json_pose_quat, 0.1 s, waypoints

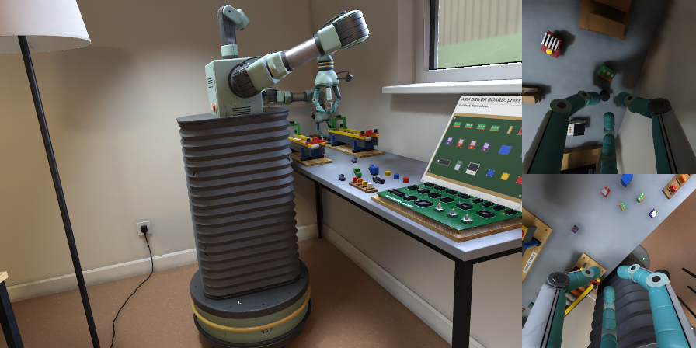R 359 -159 969, 0 0 -100, -98 -20 0, 29, tips 0 -22 146, 20 11 147, -20 11 146. L 641 458 769, 27 0 -96, 70 68 19, 30, tips 0 23 147, 20 -11 146, -20 -11 146. Base. Camera -253 -1479 1093, 23 94 -24, 96 -26 -10
{"right": {"position": [0.359, -0.159, 0.969], "rotation": [0.001, -0.776, 0.631, 0.000], "gripper": 0.029, "thumb": [0.000, -0.022, 0.146], "index": [0.020, 0.011, 0.147], "middle": [-0.020, 0.011, 0.146]}, "left": {"position": [0.641, 0.458, 0.769], "rotation": [0.124, 0.395, 0.909, 0.053], "gripper": 0.030, "thumb": [0.000, 0.023, 0.147], "index": [0.020, -0.011, 0.146], "middle": [-0.020, -0.011, 0.146]}, "base": [0.000, 0.000, 0.000]}

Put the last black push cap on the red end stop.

{"right": {"position": [0.360, -0.159, 0.969], "rotation": [0.000, -0.775, 0.632, -0.001], "gripper": 0.030, "thumb": [0.000, -0.023, 0.146], "index": [0.020, 0.011, 0.146], "middle": [-0.020, 0.012, 0.146]}, "left": {"position": [0.641, 0.457, 0.748], "rotation": [0.126, 0.394, 0.909, 0.056], "index": [0.020, -0.012, 0.146], "middle": [-0.018, -0.010, 0.145]}, "base": [0.000, 0.001, 0.000]}
